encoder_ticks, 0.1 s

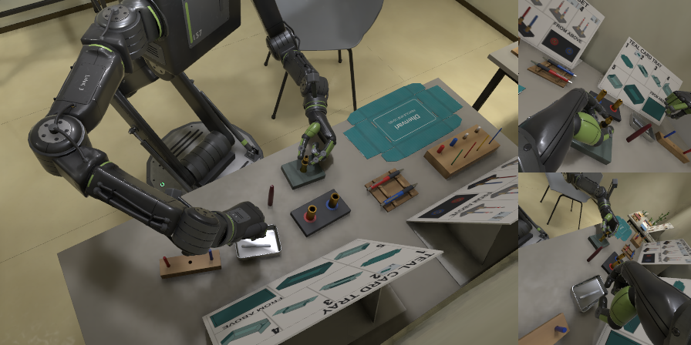R joints 90 65 -96 75 129 -72 -80, 492 -362 850, 4 2 -100, 16 99 3, 8, tips 17 30 106, 18 64 108, 6 43 74, -10 40 66, -21 39 60. L joints 18 14 -35 102 44 -34 57, 483 -78 810, 1 -95 -31, -100 0 -1, 7, tips 15 -31 124, 15 -62 126, 6 -44 74, -10 -40 66, -21 -39 59. Torso joints 317. Base. Camera 714 -633 1640, -31 45 -84, 80 60 3
3077,2792,951,2905,3518,1229,1136,8,17,30,106,18,64,108,6,43,74,-10,40,66,-21,39,60,2251,2208,1648,3210,2551,1659,2698,7,15,-31,124,15,-62,126,6,-44,74,-10,-40,66,-21,-39,59,317,0,0,2048

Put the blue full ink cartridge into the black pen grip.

3110,2820,941,2933,3501,1235,1214,9,18,30,106,18,64,108,6,44,73,-10,40,66,-21,39,60,2254,2206,1652,3220,2542,1643,2712,7,15,-32,124,16,-62,125,6,-43,74,-10,-40,66,-21,-39,59,309,0,0,2048
